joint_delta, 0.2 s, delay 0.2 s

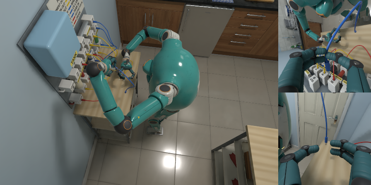R joints 46 53 -53 118 137 -37 -4, 308 32 992, -21 97 -12, 94 23 27, 25, tips 0 -22 129, 12 21 131, -12 21 131. L joints 96 78 -42 102 -36 87 142, 351 132 1277, -15 -69 -71, 15 70 -70, 0, tips 0 11 130, 12 -4 131, -12 -5 131. Torso joints 479. Base. Camera 104 743 2109, 7 -48 -88, -99 -15 0

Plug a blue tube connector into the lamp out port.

R545445451494451561554499i500499500m500500500 Lt500493495i500505497m500506497 B500500500
